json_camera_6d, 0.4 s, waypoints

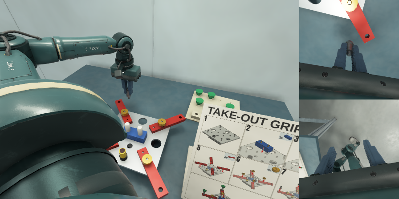R 485 417 54, 0 77 64, -5 64 -76, 60. L -94 -37 647, 0 76 64, -94 -22 27, 12. Base. Head 50 40. Camera 521, 0 -77 -64
{"right": {"position": [0.485, 0.417, 0.054], "rotation": [0.999, 0.027, -0.038, -0.046, 0.643, -0.764], "gripper": 0.060}, "left": {"position": [-0.094, -0.037, 0.647], "rotation": [-0.348, 0.605, -0.716, -0.937, -0.221, 0.269], "gripper": 0.012}, "base": [0.000, 0.000, 0.000], "head": [0.871, 0.699]}

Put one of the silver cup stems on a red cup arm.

{"right": {"position": [0.486, 0.417, 0.054], "rotation": [0.999, 0.027, -0.038, -0.046, 0.643, -0.765], "gripper": 0.060}, "left": {"position": [-0.143, -0.040, 0.649], "rotation": [-0.340, 0.607, -0.718, -0.940, -0.216, 0.263], "gripper": 0.000}, "base": [0.000, 0.000, 0.000], "head": [0.871, 0.698]}
